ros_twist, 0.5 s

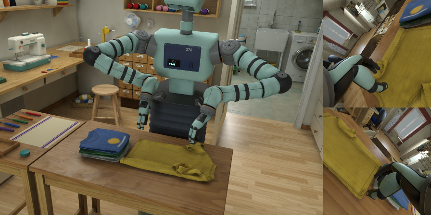R 358 -105 92, 0 0 -100, 100 -3 0, 36, tips 12 15 105, 18 64 106, 4 63 105. L 440 151 112, 0 -1 -100, -93 37 0, 38, tips 13 -14 104, 18 -65 105, 3 -64 105. Base. Camera 1459 247 689, -89 -22 -40, -26 96 5

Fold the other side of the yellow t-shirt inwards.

right_twist: {linear: {x: 0.000, y: 0.000, z: 0.000}, angular: {x: 0.00, y: 0.00, z: 0.00}}
right_gripper: {position: 0.036}
right_thumb: {thumb_x: 0.000, thumb_y: 0.000, thumb_z: 0.000}
right_index: {index_x: 0.000, index_y: 0.000, index_z: 0.000}
right_middle: {middle_x: 0.000, middle_y: 0.000, middle_z: 0.000}
left_twist: {linear: {x: 0.140, y: -0.036, z: -0.036}, angular: {x: 0.00, y: 0.00, z: -0.21}}
left_gripper: {position: 0.038}
left_thumb: {thumb_x: 0.000, thumb_y: 0.000, thumb_z: 0.000}
left_index: {index_x: 0.000, index_y: 0.000, index_z: 0.000}
left_middle: {middle_x: 0.000, middle_y: 0.000, middle_z: 0.000}
cmd_vel: {linear: {x: 0.000, y: 0.000}, angular: {z: 0.000}}
